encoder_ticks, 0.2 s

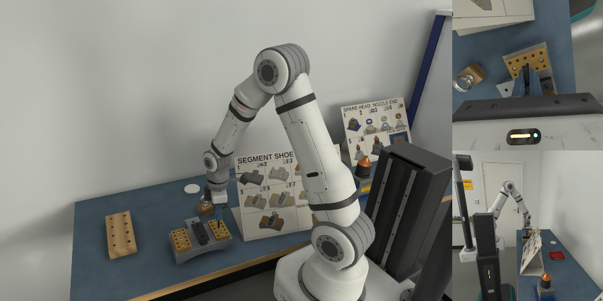R joints 73 25 127 0 28 127, 183 -392 113, 0 0 -100, 34 94 0, 5. Torso joints 588. Base. Camera 543 343 806, -41 -78 -47, -88 47 0
2873,2332,3491,2044,2371,3499,5,588,0,0,2048

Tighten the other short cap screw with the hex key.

2873,2332,3495,2044,2362,3487,0,588,0,0,2048
